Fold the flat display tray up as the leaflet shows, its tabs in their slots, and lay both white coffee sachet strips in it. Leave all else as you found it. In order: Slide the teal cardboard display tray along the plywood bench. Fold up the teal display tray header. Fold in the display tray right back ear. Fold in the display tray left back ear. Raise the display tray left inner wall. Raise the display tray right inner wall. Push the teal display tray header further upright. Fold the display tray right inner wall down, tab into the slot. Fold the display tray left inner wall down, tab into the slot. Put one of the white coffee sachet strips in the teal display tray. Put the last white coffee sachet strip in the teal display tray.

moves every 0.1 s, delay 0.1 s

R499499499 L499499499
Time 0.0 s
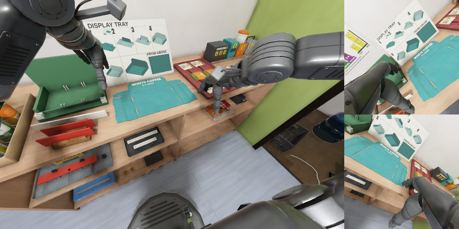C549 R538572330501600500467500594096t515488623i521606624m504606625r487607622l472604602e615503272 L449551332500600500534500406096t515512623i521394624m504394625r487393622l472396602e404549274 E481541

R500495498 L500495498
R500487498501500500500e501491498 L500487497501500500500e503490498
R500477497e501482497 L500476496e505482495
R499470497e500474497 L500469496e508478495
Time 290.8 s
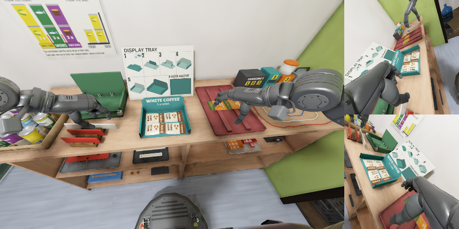C548 R556578329490598515437482576088t515495624i521598625m504599625r487598622l472599605e638550258 L438579319512599509419515443029t515484624i515423625m507456574r490459566l478461560e366553242 E495544

hold
hold
R499500501
R498501501
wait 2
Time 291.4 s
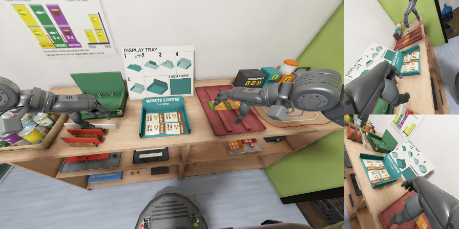C548 R556578330490598514437482576088t515495624i521598625m504599625r487598622l472599605e638551259 L438579319512599509419515443029t515484624i515423625m507456574r490459566l478461560e366553242 E495544

hold
hold
hold
hold
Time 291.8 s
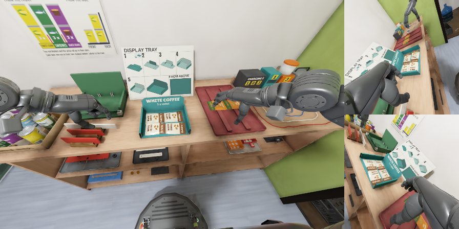C548 R556578330490598514437482576088t515495624i521598625m504599625r487598622l472599605e638551259 L438579319512599509419515443029t515484624i515423625m507456574r490459566l478461560e366553242 E495544

hold
hold
hold
hold
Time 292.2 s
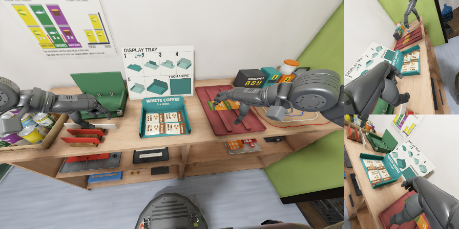C548 R556578330490598514437482576088t515495624i521598625m504599625r487598622l472599605e638551259 L438579319512599509419515443029t515484624i515423625m507456574r490459566l478461560e366553242 E495544

hold
R500499500
done
